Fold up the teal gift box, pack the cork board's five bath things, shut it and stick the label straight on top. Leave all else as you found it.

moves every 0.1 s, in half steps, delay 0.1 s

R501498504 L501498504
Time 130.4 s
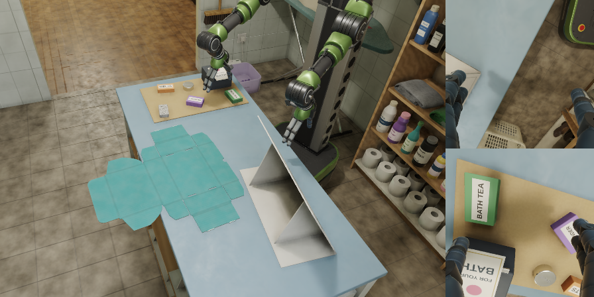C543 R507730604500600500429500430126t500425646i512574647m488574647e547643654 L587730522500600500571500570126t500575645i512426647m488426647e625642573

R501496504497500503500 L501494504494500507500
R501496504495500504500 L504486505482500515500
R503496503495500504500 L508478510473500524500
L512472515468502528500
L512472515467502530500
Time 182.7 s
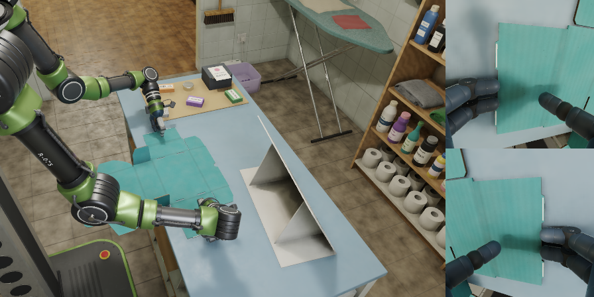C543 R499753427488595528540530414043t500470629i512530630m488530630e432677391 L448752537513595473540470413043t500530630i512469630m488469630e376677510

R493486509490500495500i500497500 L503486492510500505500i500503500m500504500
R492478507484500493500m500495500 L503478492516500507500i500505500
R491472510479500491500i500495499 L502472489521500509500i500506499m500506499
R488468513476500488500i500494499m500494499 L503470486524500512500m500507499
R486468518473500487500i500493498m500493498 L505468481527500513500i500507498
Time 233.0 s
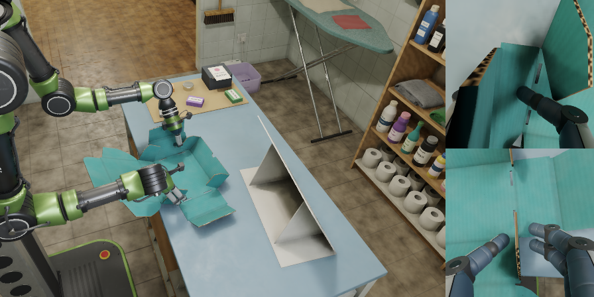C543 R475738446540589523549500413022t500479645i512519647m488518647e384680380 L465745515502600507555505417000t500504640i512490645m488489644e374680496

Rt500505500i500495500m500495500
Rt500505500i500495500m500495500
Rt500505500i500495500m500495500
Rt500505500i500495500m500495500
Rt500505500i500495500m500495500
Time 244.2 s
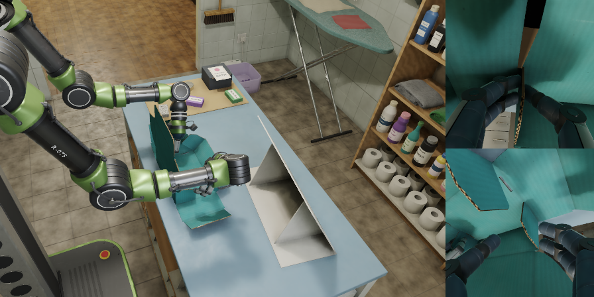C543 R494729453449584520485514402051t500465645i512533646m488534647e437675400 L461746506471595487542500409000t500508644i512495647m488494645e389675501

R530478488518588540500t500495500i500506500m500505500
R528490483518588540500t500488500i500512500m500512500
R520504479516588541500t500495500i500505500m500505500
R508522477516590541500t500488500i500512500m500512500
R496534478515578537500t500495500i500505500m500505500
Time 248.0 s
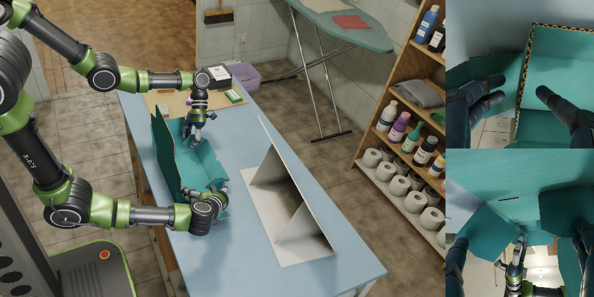C543 R497738454474550582404499471126t500425646i512575646m488575646e414681391 L480739515472595487541500409039t500529645i512473647m488473646e411662509

Ri500490504
Ri500489504 L500500500t500494500i500506500m500505500
Rm500495502 Lm500505500
Lt500494500
Lt500494500i500506500m500505500
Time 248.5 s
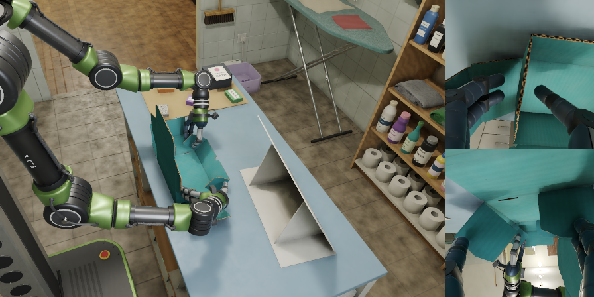C543 R497738454474550582404499471126t500425646i512575646m488574647e414681391 L482739515473596488541500409034t500526646i512474647m488475646e411661510

Ri500489504 Lt500494500i500506500m500505500
Lt500494500i500506500
Ri500488504 Lt500494500i500506500m500505500
Lt500494500i500506500m500505500
Ri500488503 Lt500494500i500506500
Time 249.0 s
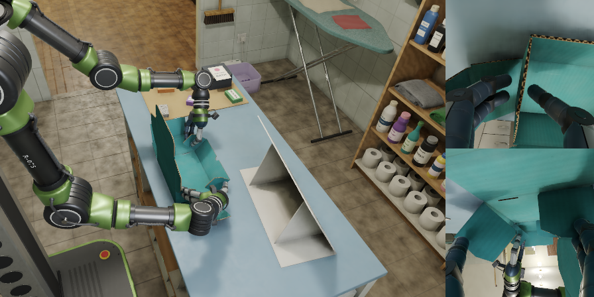C543 R497738454474550582404499470126t500425646i512575647m488574647e414681391 L482739515473596488541500409019t500518646i512482647m488481646e411661510

Rm500495501 Lt500494500i500506500m500505500
Ri500487503 Lt500494500i500506500m500505500
Lt500494499i500506499m500505500
Rm500495502 Lt500494499i500506499m500505500
Ri500488504 Lt500496500i500505500m500505500
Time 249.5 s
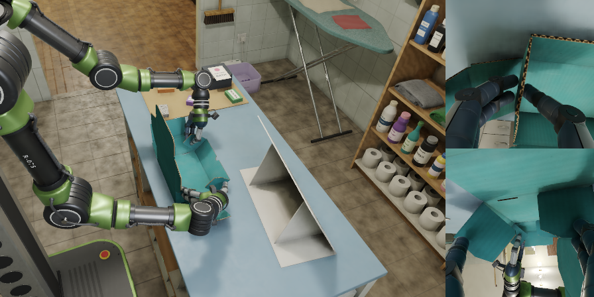C543 R497738454474550582404499470126t500425646i512574646m488573646e414681391 L482739515473596488541500409003t500509646i512491647m488488647e411661510

Lt500499500i500501500m500502500
Lt500489494i500509496m500508496
Lt500477486i500518490m500517491
Rm500496502 Lt500470479i500525486m500523487
Ri500488505 Li500524486
Lt500472481m500523488
L497500499501500497500i500524486
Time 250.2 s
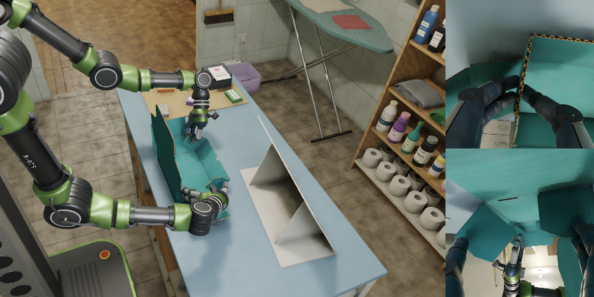C543 R497738453474550582404499470126t500425646i512574646m488574647e414681391 L482739515473596488541500409000t500505644i512493646m488490646e411661510

L491506493507500484500
L482512488515500468500
L471516481522498453500
L466518479527498442500
L465522482530500439500
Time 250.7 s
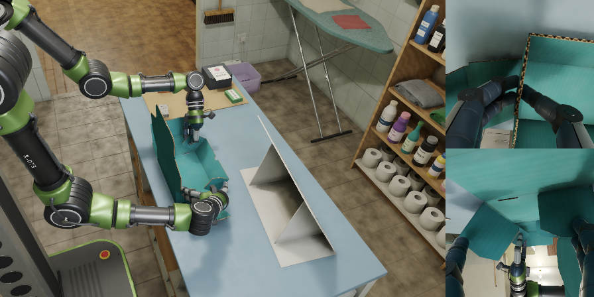C543 R497738453474551582405499470126t500425646i512573647m488573647e414681391 L480740514487599494541500409000t500505644i512493646m488491646e400669505

Ri500489503 L466524483528500440500
Ri500490503m500497501 L471524486522500453500
L473526487515500466500
Ri500490503m500497501 L478524487
L479524489
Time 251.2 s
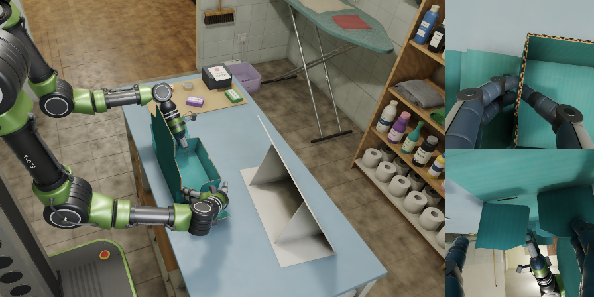C543 R497738453474550582405499470126t500425646i512573647m488573647e415681391 L475744511525596511542500409000t500505644i512492646m488491646e372680495

Ri500490503m500497501
Rm500497501
L491510495
hold
hold
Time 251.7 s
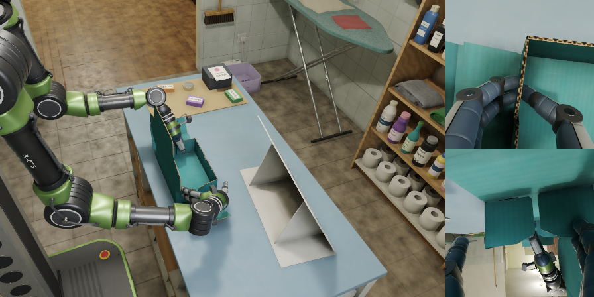C543 R497738454474550582405499470126t500425646i512574647m488574647e415681391 L473746510529595513542500409000t500505644i512492646m488491646e368681493

R494510511503484490500 Lt500474483i500525487
R491510521503466492500
R490510530505452491500i500490503
R489512532505448491500
R486512531505448491500
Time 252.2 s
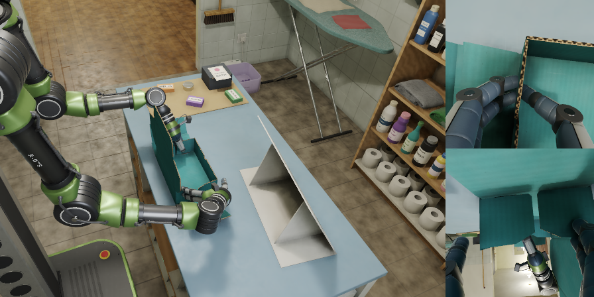C543 R496738457459549577411499454126t500425646i512573647m488573647e426679393 L473746510529595513542500409000t500505644i512492646m488491646e368681493

R485512527505450491500m500499501
R486510525505454491500
R486510520505460491500
R490510513507472491500
hold
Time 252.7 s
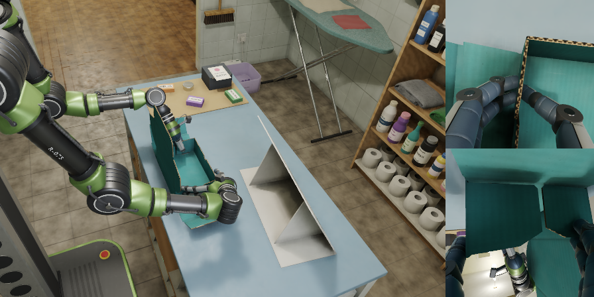C543 R494738462438548562428498430126t500425646i512574646m488572648e440674398 L473746510529595513542500409000t500505644i512492646m488491646e368681493

Rm500500499
Rm500501499
hold
Rm500502499
Lt500486492i500514494m500512494
Ri500488504 Lt500501500i500501500m500501500
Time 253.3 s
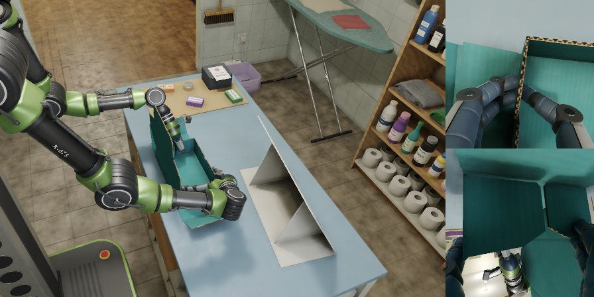C543 R493738463435548559432498426126t500425646i512575646m488572647e443672399 L473746510529595513542500409000t500505644i512492646m488491646e368681493

Rm500503499 Lt500501500i500499500m500499500
Lt500502500i500497500m500497500
Ri500488505 Lt500503500i500497500m500496500
Ri500487505m500503499 Lt500510500i500492500m500491500
Rm500503499 Lt500519500i500483500m500484500
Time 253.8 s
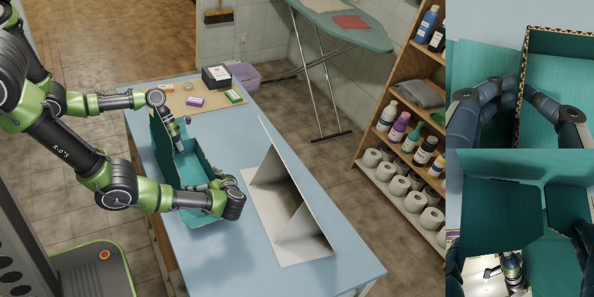C543 R493738463435548559432498426126t500424645i512575646m488573647e443672399 L472747510528595512542500409004t500509645i512489646m488488646e368681493

Rm500503499 Lt500520500i500482500m500483500
Rt500502501i500486505 Lt500515501m500483501
Ri500485505 L500500500502500499500m500486501
Rt500503501 Lm500489500
Rm500504498 Lm500491500
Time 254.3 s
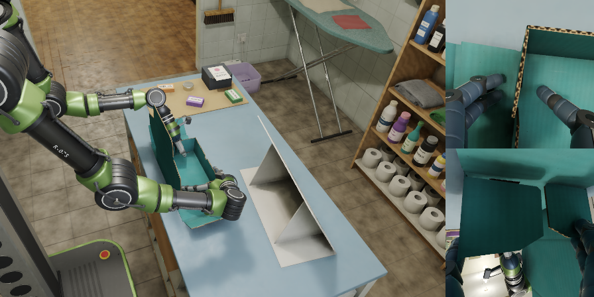C543 R493738463435548559432498426126t500424645i512575646m488573647e443672399 L472747510528595513542500409043t500530646i512470646m488469646e368681493

Ri500484505 L506490504495500510500
Rt500503501 L519468510487500527500m500496501
L527434515480502531500m500499501
Rt500503501i500484505m500505498 L529400514478502520500m500504501
Rt500503501 L520390514478502504500m500507500
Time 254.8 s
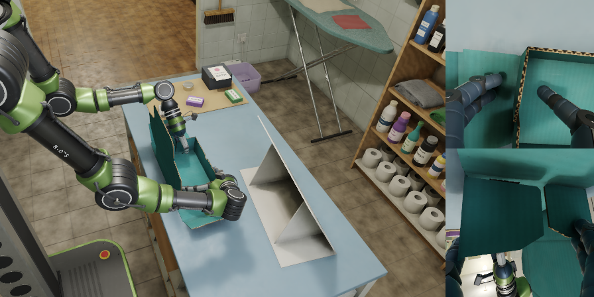C543 R493738463435548559433498426126t500425645i512575646m488573647e443672399 L475741511516599506541499409047t500531646i512470646m488463647e375680496

Rt500503501i500483506 L508400514483500496500
Ri500482506 L498416516483498489500t500507500i500493501m500497500
Ri500481506 L490426519479498485500m500495500
L487432522472498479500t500508500i500492500m500493500
Ri500480506 L483436528467498476500t500511500i500490500m500490500
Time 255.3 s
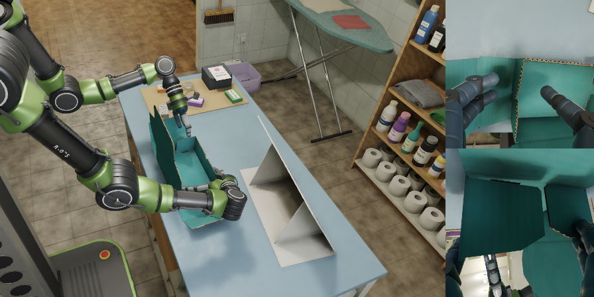C543 R494738463435548559433498426126t500425645i512576646m488574646e443672399 L476720515523597490541481411056t500537646i512464647m488464647e378679500

L479442534467496476500t500507500i500494500m500494500
Ri500480506 L476448542467496476500t500513500i500487500m500487500
Rt500502501i500479506 L473456547467496476500t500505500i500494500m500494500
L471466552466496474500t500512500i500488500m500488500
Rm500504499 L471488557466498474500t500505500i500494500m500494500
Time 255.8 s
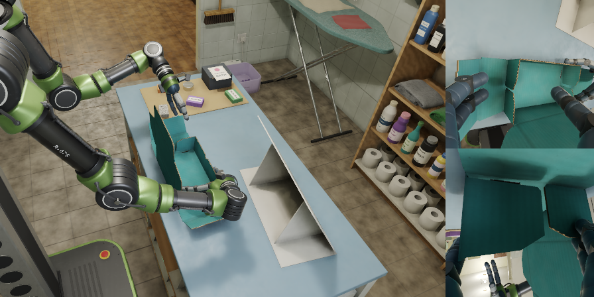C543 R493738462435548559433498426126t500425645i512575646m488574647e443672399 L472710522537588470538456419079t500549646i512452647m488452647e375679503

Ri500479506m500504499 L471512557466498474500t500513500i500487500m500487500
Ri500478506 L474534555470498479500t500514499i500485499m500485499
L476548548477496485500
L482542537487498490500
Ri500478506 Lt500503500
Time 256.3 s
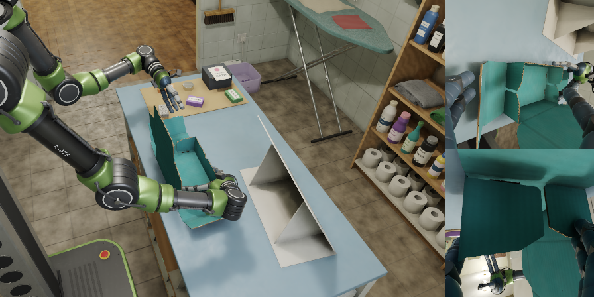C543 R493738463434548558433498426126t500425645i512575646m488573647e443672399 L467713533550573453531434431114t500566645i512435647m488435647e374678508

Rm500504498 L497510508499500498500i500499500m500499500
Ri500477506
hold
Rm500505497
Ri500477506 L501508497
Rt500503502 L506544487
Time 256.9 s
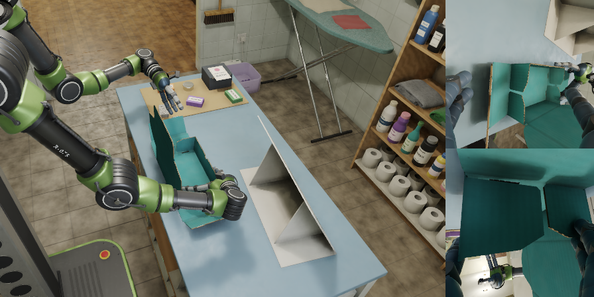C543 R493738462434548558433498426126t500425645i512575646m488573647e443672399 L466716535552571453530433432118t500568645i512433646m488433646e374678510

L512582471
Rm500506498 L522606451
Ri500476507 L528604435
L532582429
Rt500503501 L532554427500500500500
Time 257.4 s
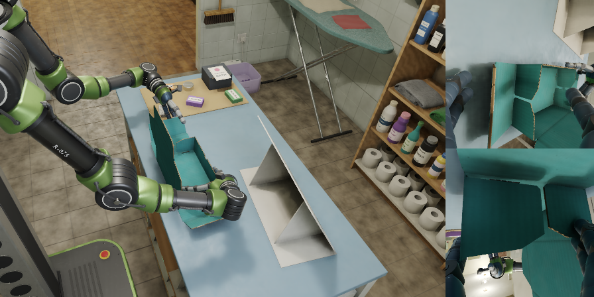C543 R493738463435548559433498426126t500425646i512575646m488573647e443672399 L470733527551571452530433432118t500568645i512433646m488433646e376678508

L525522439496500500500
Rm500506497 L520498451492500497500
Ri500475506 L512474470482498492500
Rt500502500m500507497 L506456483473498485500
L505450490462498480500
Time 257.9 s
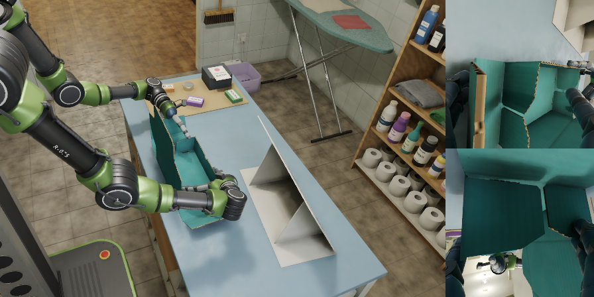C543 R493738462435548559433498426126t500426646i512575646m488573647e443672399 L474736516552569450529430435118t500568645i512433646m488433646e377678506

Ri500475506 L503450492456496476500
L505458491453494473500
Ri500474507 L505466491453492473500
L505476490455488473500m500503501
Ri500473507 L502484489462486474500
